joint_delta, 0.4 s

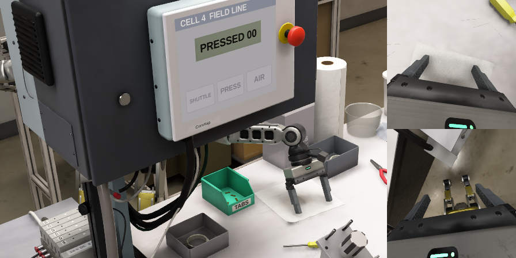R joints 117 13 -81 96 -62 101 -92, 341 10 216, 0 0 -100, 0 -100 0, 110. L joints 79 34 79 45 -54 -74 -39, 436 741 17, 35 29 -89, 64 -77 0, 103. Torso joints 391. Camera 2001 717 1033, -88 -18 -44, -17 98 -6

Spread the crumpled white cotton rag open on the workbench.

R501499500499501501500500 L550466480574452441477500
